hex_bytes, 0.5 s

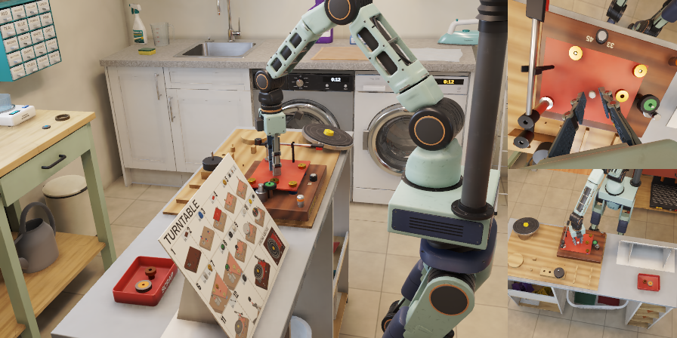R 23 706 1555, 1 100 -1, 23 -1 -97, 32. Base. Camera 803, -2 42 91, 100 6 0

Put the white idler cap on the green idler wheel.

800800800800800800FFA800800800
